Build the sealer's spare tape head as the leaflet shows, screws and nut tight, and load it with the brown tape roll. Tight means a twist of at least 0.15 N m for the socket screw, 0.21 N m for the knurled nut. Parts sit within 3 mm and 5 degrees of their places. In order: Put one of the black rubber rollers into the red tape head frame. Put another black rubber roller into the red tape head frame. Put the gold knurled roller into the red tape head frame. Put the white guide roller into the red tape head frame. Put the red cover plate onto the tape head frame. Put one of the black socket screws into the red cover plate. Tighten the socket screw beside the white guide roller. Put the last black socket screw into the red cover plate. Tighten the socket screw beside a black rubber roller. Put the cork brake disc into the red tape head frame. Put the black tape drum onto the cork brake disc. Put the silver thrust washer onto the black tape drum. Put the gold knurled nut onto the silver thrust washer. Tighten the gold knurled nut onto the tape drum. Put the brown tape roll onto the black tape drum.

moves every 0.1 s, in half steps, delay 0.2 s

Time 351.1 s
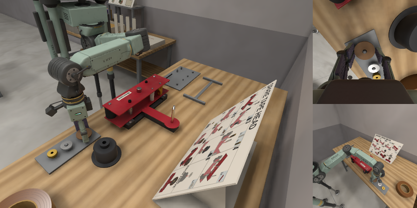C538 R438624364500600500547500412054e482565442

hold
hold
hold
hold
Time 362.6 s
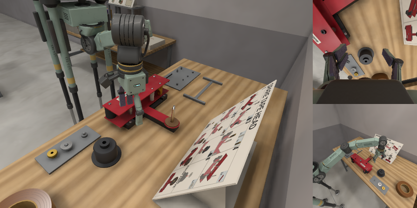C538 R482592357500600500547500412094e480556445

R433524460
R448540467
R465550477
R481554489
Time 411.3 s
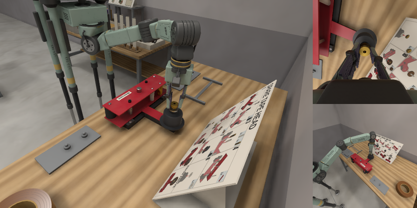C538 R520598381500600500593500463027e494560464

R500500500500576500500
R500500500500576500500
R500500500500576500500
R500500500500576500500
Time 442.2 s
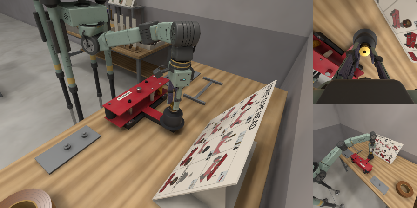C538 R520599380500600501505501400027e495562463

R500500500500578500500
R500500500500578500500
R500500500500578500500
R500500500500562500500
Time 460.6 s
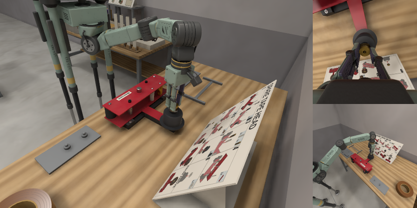C538 R520599381498600500578501562027e494557465

R500500500500572500500
R500500500500580500500
R500500500500578500500
R500500500500580500500
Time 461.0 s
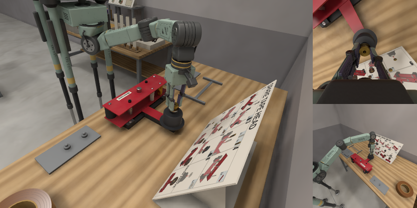C538 R520599381498600500596501527027e494559464

R498500499500578500500
R498500499500578500500
R500500500500578500500
R500500500500580500500
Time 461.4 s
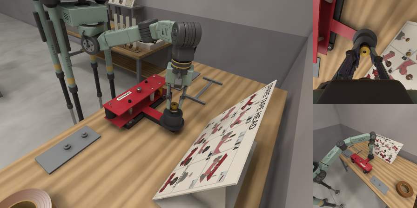C538 R520599381499600501597501475027e494560464

R500500500500582500500
R500500500500578500500
R500500500500580500500
R500500500500580500500
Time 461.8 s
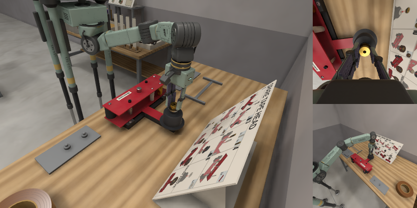C538 R520599381500600502566501425027e494561463

R500500500500578500500
R500500500500578500500
R500500500500578500500
R500500500500578500500
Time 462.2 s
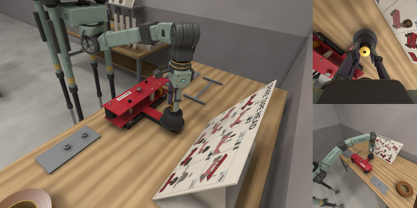C538 R520599380501600501505501400027e495562463

R500500500500580500500
R500500500500580500500
R500500500500580500500
R500500500500562500500
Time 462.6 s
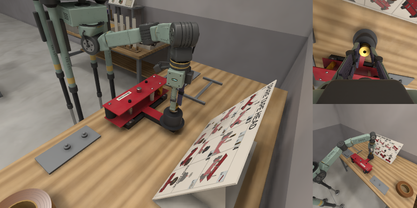C538 R520599380501600501448501415027e495563464

R500500500500530500500
hold
hold
R500500500500500500515
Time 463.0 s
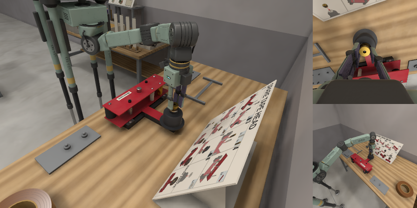C538 R520599380502600500421501438027e495563464

hold
hold
hold
hold
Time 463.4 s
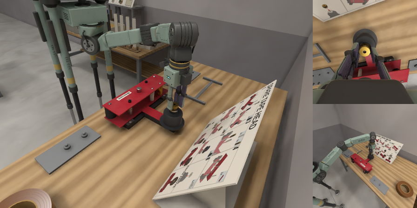C538 R520599380502600500421501438036e495563464

hold
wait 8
R500500500500500500460
R500500500500500500460
R500500500500500500460
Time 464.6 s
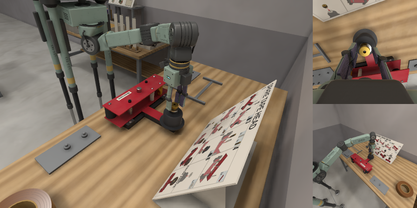C538 R520599380502600500421501438040e495563464

hold
hold
hold
hold
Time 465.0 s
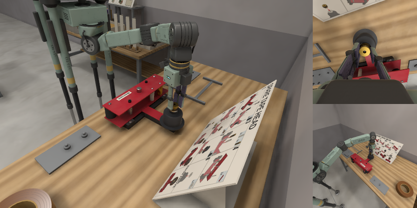C538 R520599380502600500421502438027e495563464

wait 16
R500500500500500500515
hold
hold
hold
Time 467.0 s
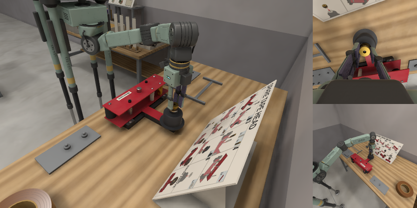C538 R520599380502600500421501438028e495563464

hold
hold
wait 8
R500500500500486500500
R500500500500462500500
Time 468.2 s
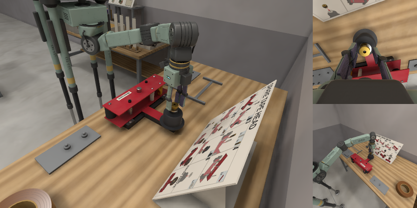C538 R520599380502600500421501438042e495563464

R500500500500444500500
R500500500498438499500
R500500500498438499500
R500500500500440500500
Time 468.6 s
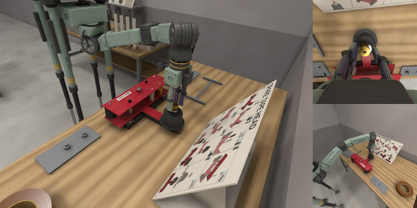C538 R520599381501600501439502421042e495563464

R500500500500440500500
R500500500498438499500
R500498500498440499500
R500498500500440500500
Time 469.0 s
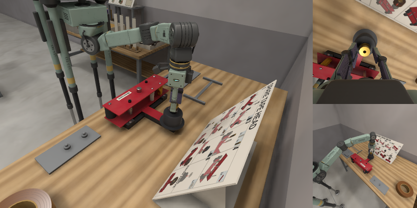C538 R520600380502600501487501401042e495562464

R500500500500440500500
R500500500500438500500
R499500502498440499500
R498500499498438499500
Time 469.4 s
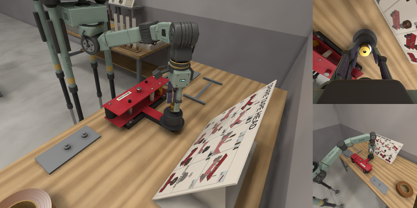C538 R520599380502600501532500405042e495561464

R500502500500438500500
R500500500500440500500
R500500500498440499500
R500500500498440499500
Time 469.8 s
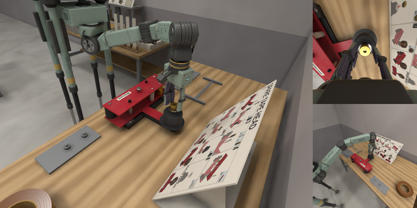C538 R520600381501600501572500430042e494560464

R502500501500438500500
R500500500500438500500
R500500500498438499500
R500500500498440499500
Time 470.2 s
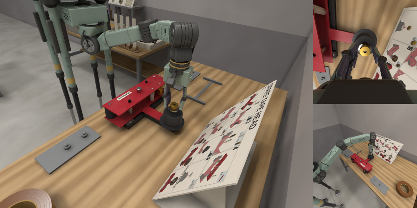C538 R520599381501600501595499470042e494559464

R500500500500440500500
R500500500500438500500
R500500500498438499500
R500500500498440499500
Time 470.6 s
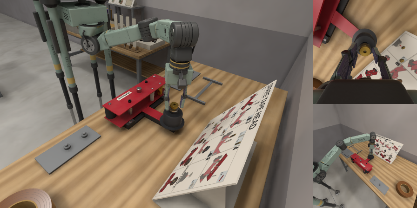C538 R520599380501600501599499516042e494558464

R500500500500440500500
R500498500500452500500
R500498500500478500500
hold
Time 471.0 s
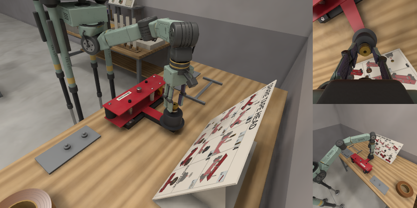C538 R520600380501600501584499554042e494557465

hold
hold
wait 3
R500500500500500500460
R500500500500500500460
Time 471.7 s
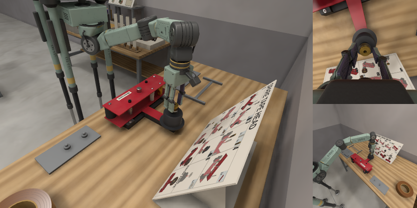C538 R520599380501600501579499562042e493557465

R500500500500500500460
hold
hold
hold
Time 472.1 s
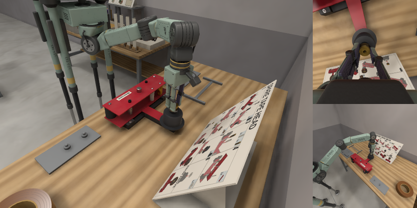C538 R520599381501600501578499562027e494557465

hold
hold
hold
hold
R500500500
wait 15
R500500500500508500500
R500500500500520500500
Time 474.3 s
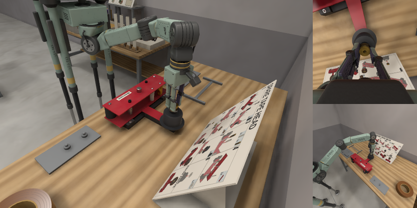C538 R520599381501600501579499562027e494557465

R500500500500528500500
R500500500500530500500
R500500500500530500500
R500500500500530500500
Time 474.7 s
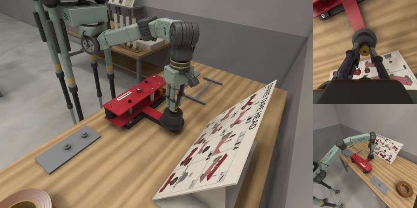C538 R520599381501600501587499549027e494557465

R500500500500532500500
R500500500500530500500
R500500500502530501500
R500500500502530501500
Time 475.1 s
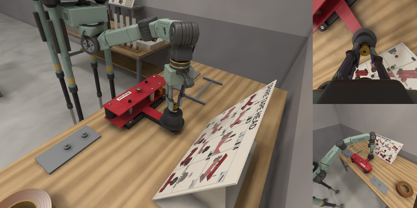C538 R520599381501600500596499527027e494558465

R500500500500530500500
R500500500500530500500
R500500500500532500500
R500500500500530500500
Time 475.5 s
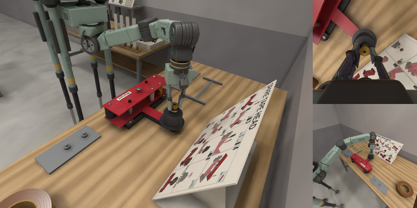C538 R520599381501600501600499505027e494559464

R500500500500530500500
R500500500502530501500
R500500500502530501500
R500500500500532500500
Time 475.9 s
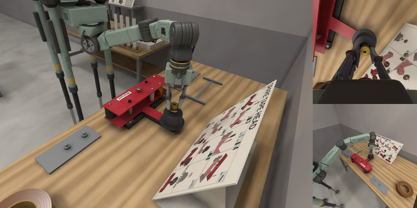C538 R520599380501600500598499481027e494559464

R500500500500524500500
hold
R500500500500502500500
hold
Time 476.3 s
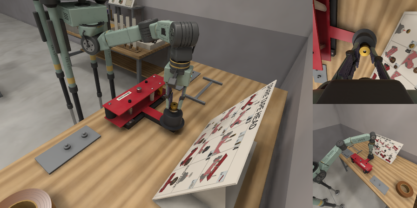C538 R520599380501600501593499463027e494559464

hold
R500500500500516500500
R500500500502546501500
R500500500502568501500
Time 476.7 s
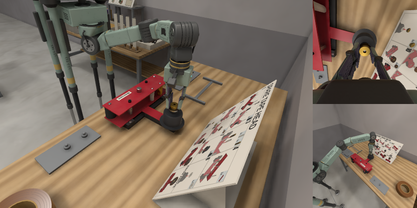C538 R520599380501600501592499462027e494559464

R500500500502572501500
R500500500502574501500
R500500500502574501500
R500500500502572501500
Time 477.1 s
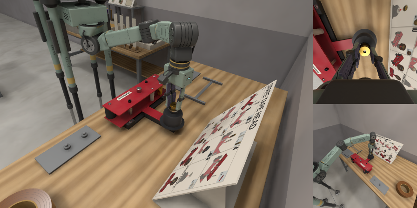C538 R520599380502600501563499422027e495560464

R500500500502574501500
R500500500502576501500
R500500500502574501500
R500500500502574501500
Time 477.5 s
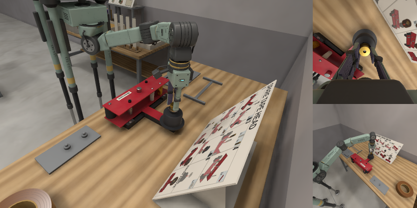C538 R520599380502600500505500400027e495562464

R500500500502574501500
R500500500502574501500
R500500500503572499500
R500500500503572499500
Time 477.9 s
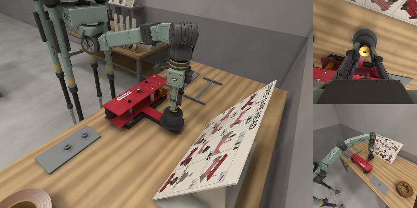C538 R520599381501600500451500413027e496563464

R500500500503558499500
R500500500503528499500
hold
hold
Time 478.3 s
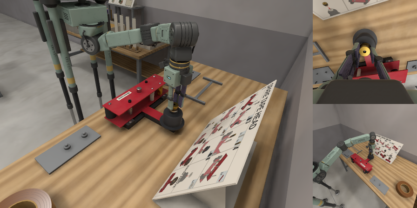C538 R520599381501600500422501437027e496563464

R500500500500500500515
hold
hold
hold
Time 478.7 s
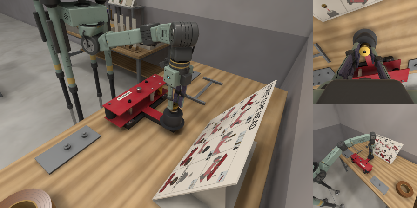C538 R520599381501600500421501439031e496563464

hold
hold
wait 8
R500500500500486500500
R500500500500462500500
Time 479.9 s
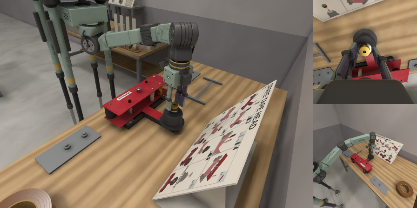C538 R520599381501600500421501439042e496563464

R500500500500444500500
R500500500498440499500
R500500500498438499500
R500500500500440500500
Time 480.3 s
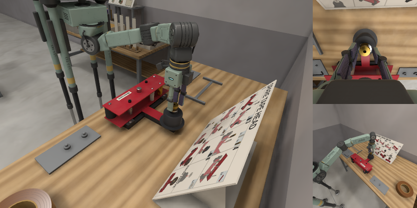C538 R520600381501600500449501414042e495563464

R500500500500438500500
R500500500498438499500
R502498501498440499500
R502498501500438500500
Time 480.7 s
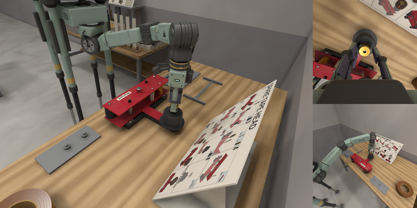C538 R520600380501600500486501401042e495562464

R500500500500438500500
R499500502498440499500
R499500502498438499500
R500500500500440500500
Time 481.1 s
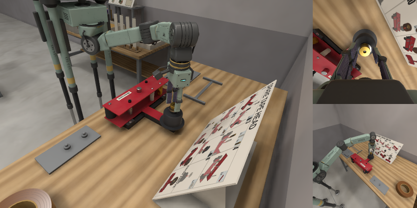C538 R520599381502600501533500405042e495561464

R499502497500440500500
R501500498498440499500
R500500500498438499500
R500500500500438500500
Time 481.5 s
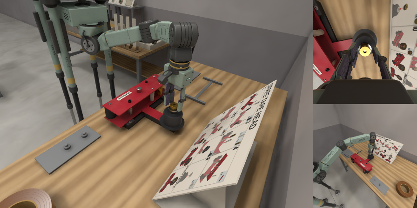C538 R520600381502600501571499430042e495560464

R500500500500440500500
R500500500498440499500
R502500501498438499500
R502500501500440500500
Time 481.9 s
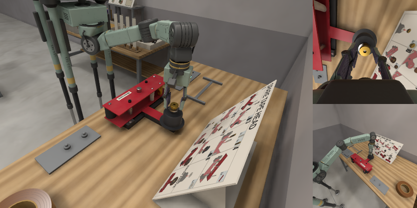C538 R520600380502600501595499469042e494559464

R500500500500440500500
R497500501498438499500
R499500502498438499500
R500500500500440500500
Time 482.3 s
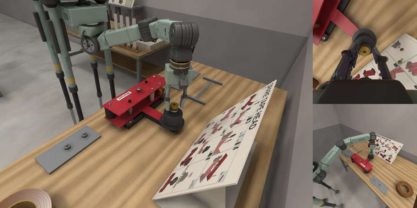C538 R520600381501600501599498516042e494558464

R501500498500440500500
R501498498498454499500
R500498500498478499500
hold
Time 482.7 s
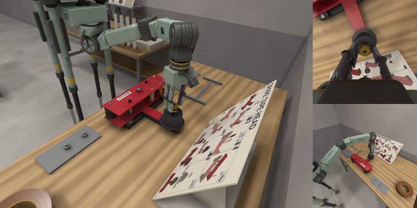C538 R520599380502600501580498560042e494557465

hold
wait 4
R500500500500500500460
R500500500500500500460
R500500500500500500460
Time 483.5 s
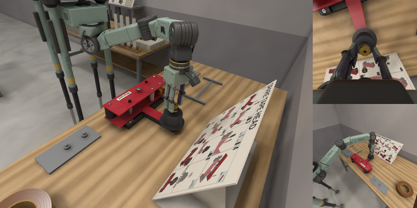C538 R520599380502600500579499561042e494557465

hold
hold
hold
hold
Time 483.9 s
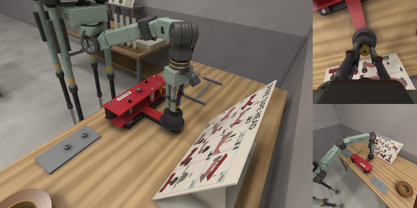C538 R520599381502600500579499561027e494557465

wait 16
R500500500
hold
hold
R500500500502518501500
R500500500502550501500
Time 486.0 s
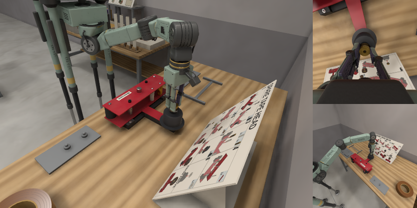C538 R520599381502600500579498561027e494557465

R500500500502570501500
R500500500500578500500
R500500500502578501500
R500500500502580501500
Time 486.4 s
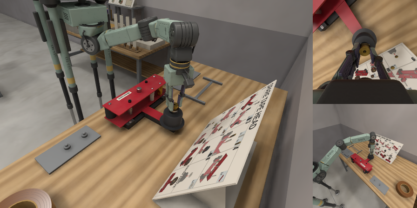C538 R520599381501600501596498527027e494558465

R500500500502578501500
R500500500502580501500
R500500500502580501500
R500500500502580501500
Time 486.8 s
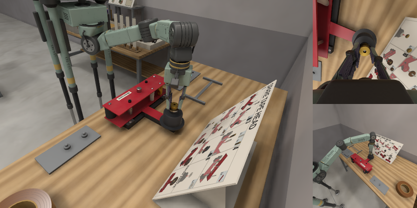C538 R520599380502600501595499468027e494559465

R500500500501580503500
R500500500501580503500
R500500500502580501500
R500500500502580501500
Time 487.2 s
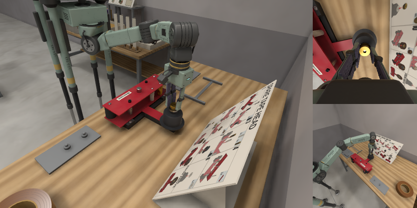C538 R520599380501600500554500416027e495561464

R500500500502580501500
R500500500500568500500
R500500500500546500500
R500500500500532500500
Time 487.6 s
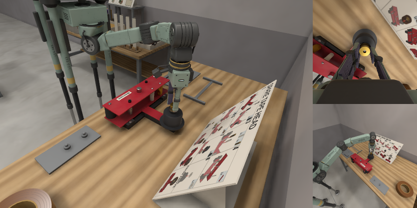C538 R520600380501600500501500400027e495562464

R500500500500528500500
R500500500501528498500
R500500500501528498500
R500500500500528500500
